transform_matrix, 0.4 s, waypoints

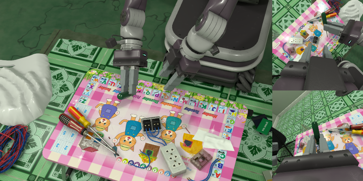R 639 -153 436, 81 20 -55, 0 -94 -34, 17. L 613 -39 497, 21 -46 -86, -83 -55 9, 40. Camera 1347 201 1429, -56 -26 -78, -34 94 -7
right matrix: 0.584 0.003 0.812 0.639 -0.274 -0.940 0.201 -0.153 0.764 -0.340 -0.548 0.436; gripper: 0.017
left matrix: 0.513 -0.832 0.210 0.613 -0.702 -0.548 -0.456 -0.039 0.494 0.087 -0.865 0.497; gripper: 0.040

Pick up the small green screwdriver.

right matrix: 0.404 0.441 0.802 0.637 0.059 -0.887 0.458 -0.135 0.913 -0.137 -0.384 0.446; gripper: 0.009
left matrix: 0.513 -0.832 0.211 0.613 -0.701 -0.548 -0.456 -0.039 0.495 0.086 -0.865 0.497
